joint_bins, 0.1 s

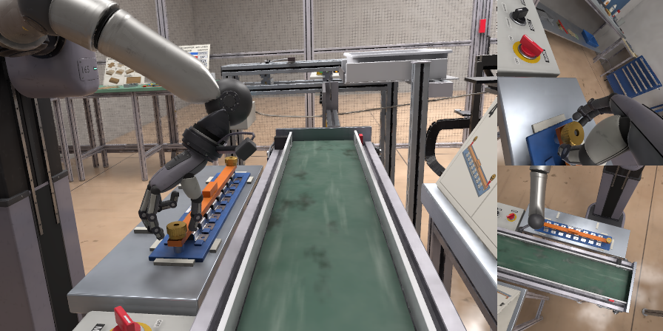R joints 101 47 40 66 106 91 -16, 446 -400 888, 0 0 -100, -89 -45 0, 36, tips 12 15 104, 20 64 106, 6 64 105, -8 34 55. Torso joints 830. Base. Camera 656 -964 1138, -16 95 -26, 99 15 -5

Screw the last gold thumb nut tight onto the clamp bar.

138 134 120 150 103 116 111 114 128 128 128 128 128 128 128 128 128 128 128 128 128 128 128 128
